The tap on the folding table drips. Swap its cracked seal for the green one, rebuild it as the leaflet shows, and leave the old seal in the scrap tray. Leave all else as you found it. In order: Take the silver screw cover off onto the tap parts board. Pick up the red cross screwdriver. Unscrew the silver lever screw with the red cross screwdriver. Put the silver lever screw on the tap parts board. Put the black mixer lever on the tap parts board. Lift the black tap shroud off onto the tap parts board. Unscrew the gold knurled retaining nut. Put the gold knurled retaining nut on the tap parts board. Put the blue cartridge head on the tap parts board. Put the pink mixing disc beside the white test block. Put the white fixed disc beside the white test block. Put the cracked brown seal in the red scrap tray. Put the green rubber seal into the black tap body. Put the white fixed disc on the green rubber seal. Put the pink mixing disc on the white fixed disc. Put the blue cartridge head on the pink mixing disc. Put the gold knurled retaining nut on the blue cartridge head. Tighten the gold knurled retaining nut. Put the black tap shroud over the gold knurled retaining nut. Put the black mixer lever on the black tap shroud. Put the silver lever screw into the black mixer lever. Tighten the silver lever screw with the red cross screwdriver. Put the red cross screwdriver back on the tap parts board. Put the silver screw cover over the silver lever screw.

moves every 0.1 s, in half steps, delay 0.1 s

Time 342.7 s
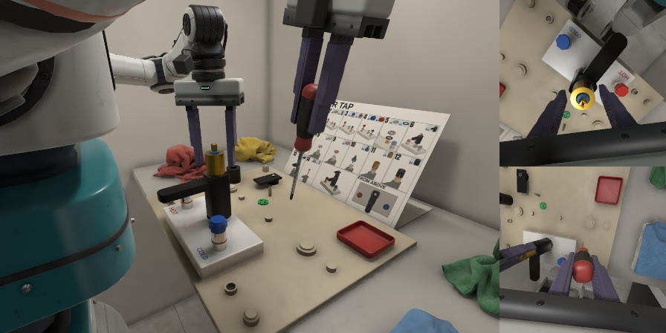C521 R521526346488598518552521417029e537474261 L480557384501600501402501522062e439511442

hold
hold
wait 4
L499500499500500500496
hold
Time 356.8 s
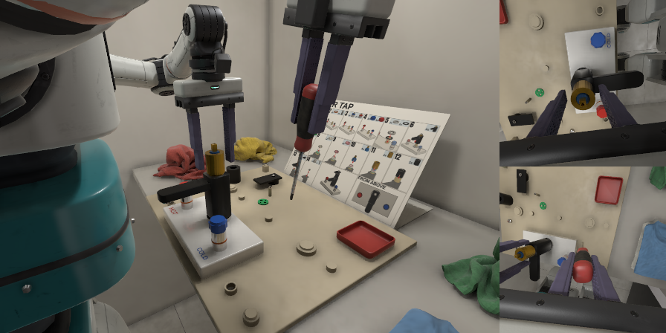C521 R521526346488598518552521417029e537474261 L479557384501600502415501448062e440512441

L500500500500560500500
L500500500500560500500
L500500500500560500500
L500500500500550500500
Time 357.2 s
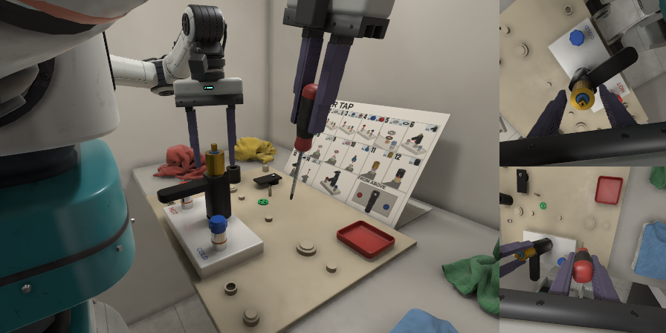C521 R521526346488598518552521417029e537474261 L480557384501600501400501492062e439512441

L500500500500526500500
hold
hold
hold
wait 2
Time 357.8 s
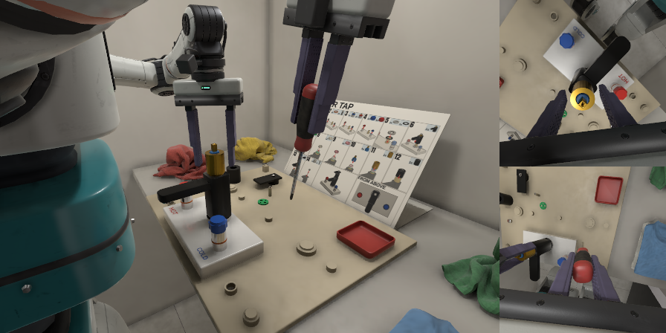C521 R521526346488598518552521417029e537474261 L480557384501600501400501509062e439512441

hold
L500500500500500500496
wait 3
L500500500500500500496
hold
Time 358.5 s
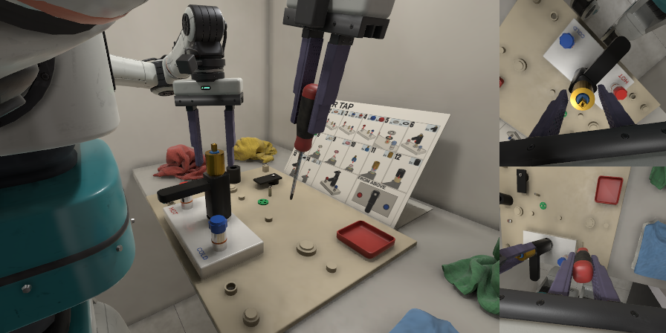C521 R521526346488598518552521417029e537474261 L480557384501600501400501509058e439512441

L500500500500500500496
hold
L500500500500500500496
hold
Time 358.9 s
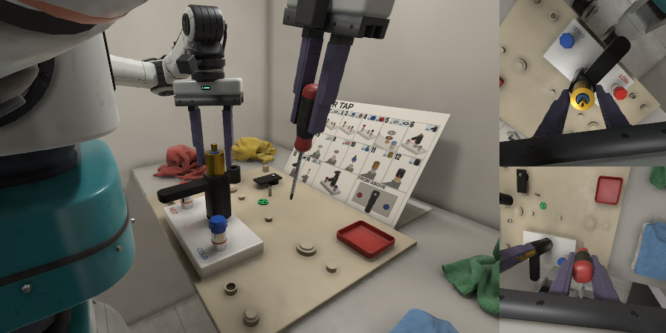C521 R521526346488598518552521417029e537474261 L480557384501600501400501509050e439512441

L500500500500500500496
hold
L500500500500500500496
hold
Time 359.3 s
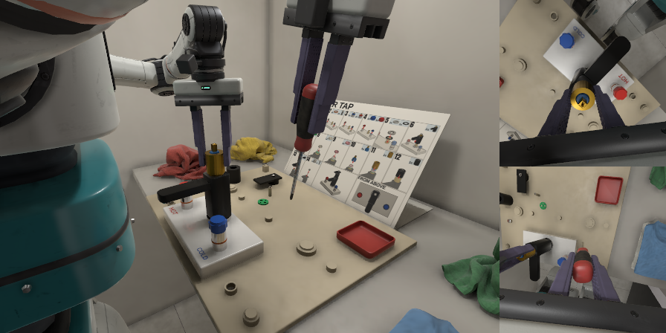C521 R521526346488598518552521417029e537474261 L480557384501600501400501509042e439512441

L500500500500500500496
hold
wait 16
L500498500500488500500
L500498500500458500500
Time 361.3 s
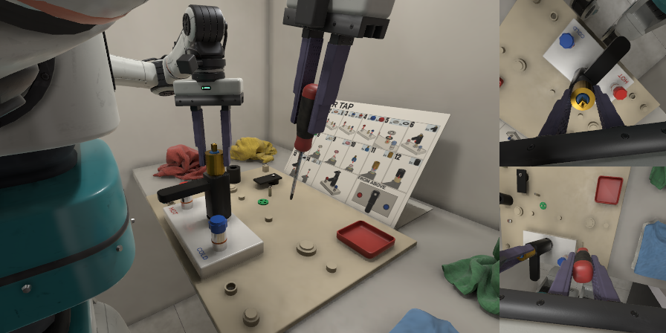C521 R521526346488598518552521417029e537474261 L480557384501600501400501508041e439512441

L500498500500432500500
L500498500500422500500
L500498500500422500500
L500498500500422500500
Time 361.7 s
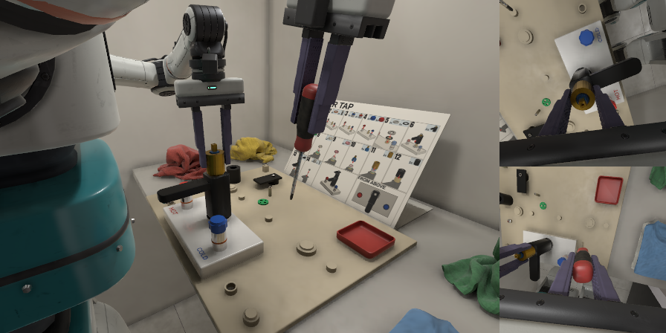C521 R521526346488598518552521417029e537474261 L479557384500600501409501458041e440512441

L500498500500422500500
L500498500500422500500
L500498500499422499500
L500498500499422499500
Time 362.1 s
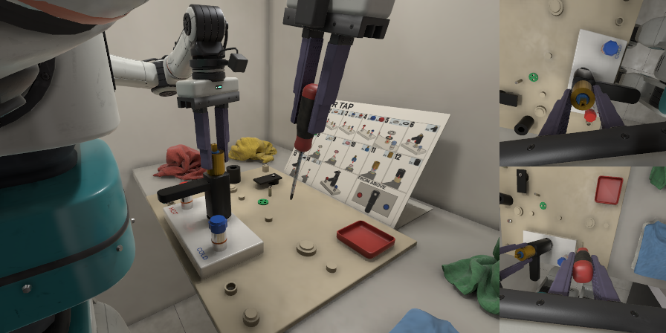C521 R521526346488598518552521417029e537474261 L479557383500600501448501414041e440512441

L500498500500422500500
L500498500500424500500
L500498500500424500500
L500498500500422500500
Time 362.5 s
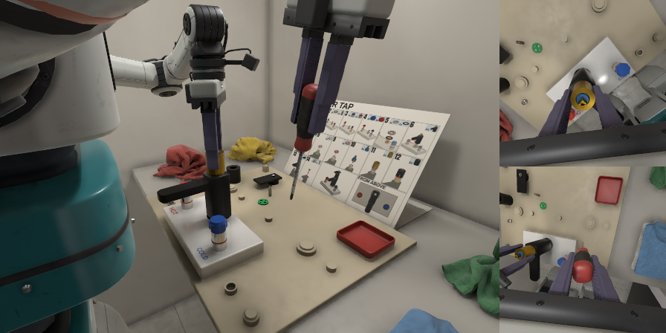C521 R521526346488598518552521417029e537474261 L478557383500600500505500400041e440513441

L500498500500422500500
L500498500500422500500
L500498500500422500500
L500498500500422500500
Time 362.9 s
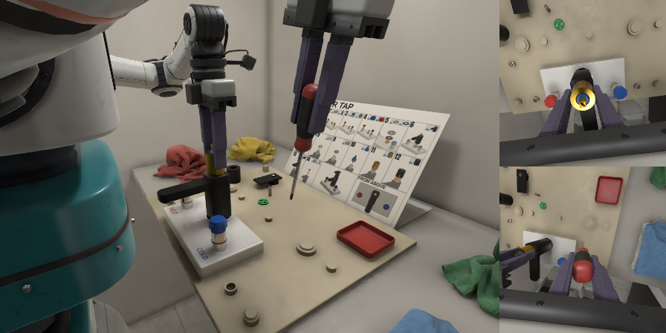C521 R521526346488598518552521417029e537474261 L479557382499600500560500420041e440513441

L500498500500422500500
L500498500500422500500
L500498500499422499500
L500498500499434499500
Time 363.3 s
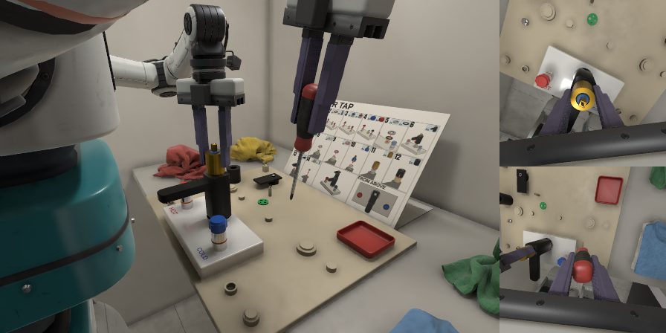C521 R521526346488598518552521417029e537474261 L479556382500600500595500468041e440513441

L500498500500464500500
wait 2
L500500500
hold
L500498500e500490503
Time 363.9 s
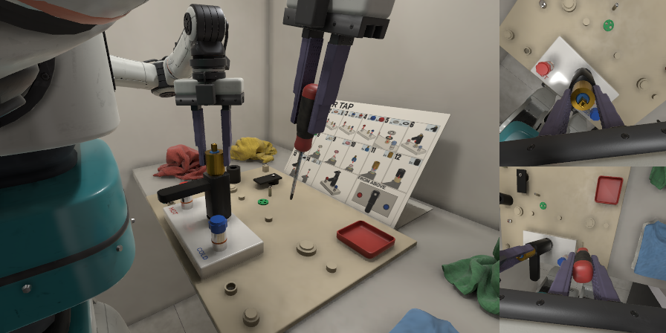C521 R521526346488598518552521417029e537474261 L479556381500600499600500491041e440513441

Le498486504
hold
R500500500 L500500500
hold
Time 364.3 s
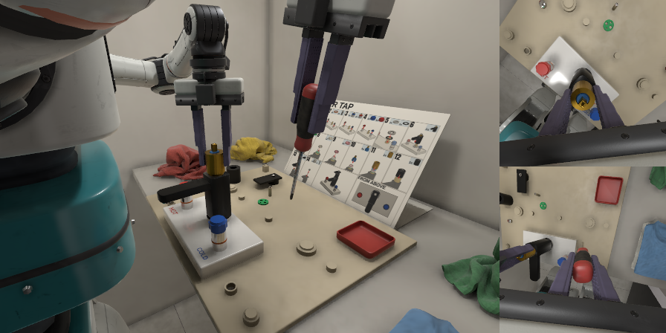C521 R521526346488598518552521417029e537474261 L479556381500600499600500491041e440511441

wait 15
L500500500500500500521
hold
hold
hold
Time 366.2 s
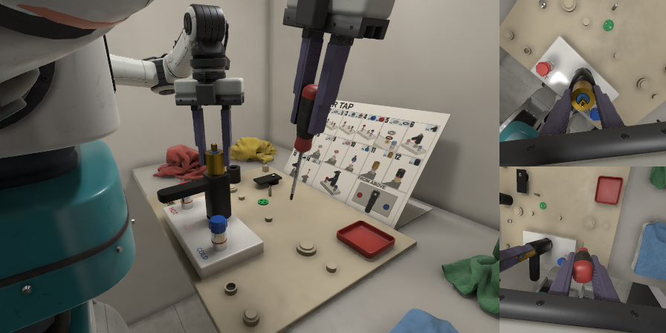C521 R521526346488598518552521417029e537474261 L479556381500600499600500491041e440511441

hold
hold
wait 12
Le499490501
hold
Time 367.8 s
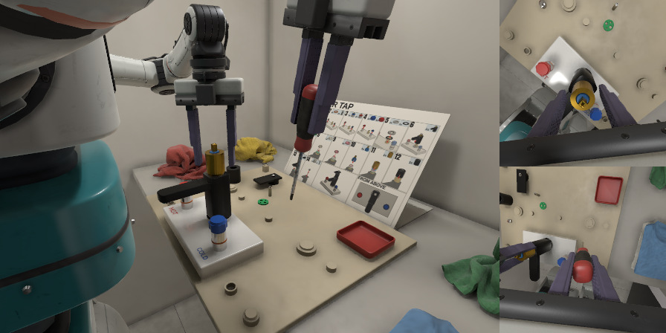C521 R521526346488598518552521417029e537474261 L479556381500600499600500491062e440511441

Le498488504
hold
L500498500e499488501
Le499488501
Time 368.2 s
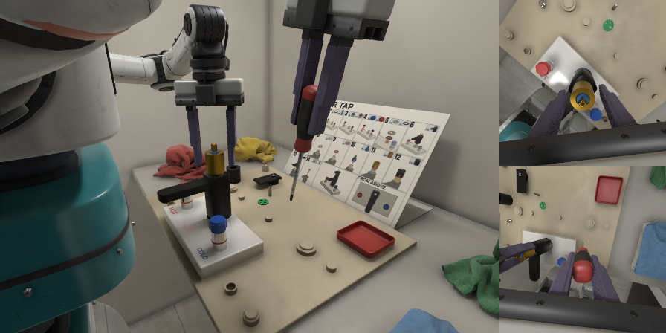C521 R521527346488598518552521417029e537475261 L479557381500600499600500491062e439509442

hold
hold
hold
L500500500500504500500
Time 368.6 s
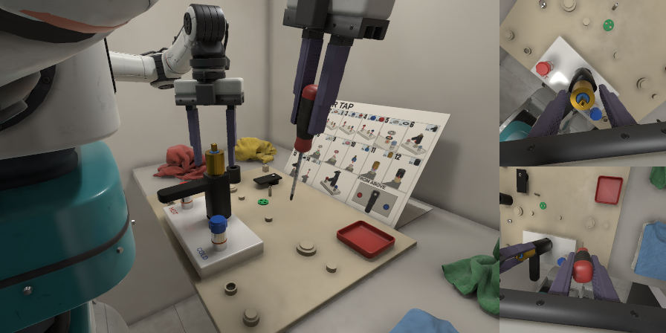C521 R521526346488598518552521417029e537474261 L479556381500600499600500491062e439508442

L500500500500526500500
L500500500500548500500
L500500500500558500500
L500500500500560500500
